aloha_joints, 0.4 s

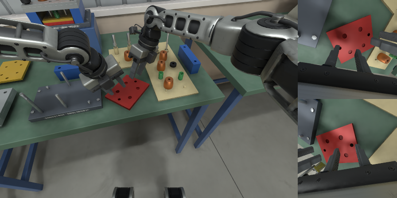R joints 85 1 -96 45 -67 75 -14, 534 52 48, -15 36 -92, 79 -52 -33, 40. L joints 103 43 -117 116 -103 53 106, 447 116 59, 29 -22 -93, 43 -84 33, 40. Torso joints 379. Base. Head 0 52. Camera 115 0 417, 62 0 -79, 0 -100 0
[1.806, 0.742, -2.035, 2.021, -1.799, 0.926, 1.856, 0.37, 1.486, 0.020, -1.670, 0.791, -1.175, 1.303, -0.250, 0.37, 0.379, 0.000, 0.000, 0.000, 0.001, 0.907]

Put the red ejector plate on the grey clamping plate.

[1.690, 0.732, -1.873, 1.705, -1.319, 1.042, 0.795, 0.37, 1.571, 0.157, -1.750, 1.138, -1.243, 1.121, 0.442, 0.37, 0.375, 0.000, 0.000, 0.000, 0.000, 0.906]
